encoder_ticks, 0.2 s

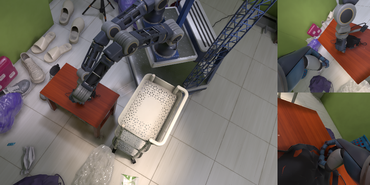R joints -20 99 33 38 -10 18 -46, 772 273 346, 0 1 -100, 47 88 1, 0, tips 14 29 89, 19 39 90, 6 37 55, -8 34 49. L joints 18 64 -16 59 40 57 -93, 790 362 571, -21 22 -95, -66 69 30, 0, tips 8 -36 104, 14 -42 105, 5 -37 56, -8 -35 49. Torso joints 257. Camera 794 878 1842, -25 -35 -90, -95 28 16
1826,3169,2428,2476,1936,2256,1521,0,14,29,89,19,39,90,6,37,55,-8,34,49,2252,2780,1868,2723,2502,2699,994,0,8,-36,104,14,-42,105,5,-37,56,-8,-35,49,257

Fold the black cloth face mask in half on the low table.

1827,3166,2427,2481,1936,2254,1522,0,15,33,88,17,36,89,6,37,55,-8,35,49,2252,2779,1868,2723,2502,2699,994,0,13,-45,102,15,-34,102,5,-37,56,-8,-36,49,257
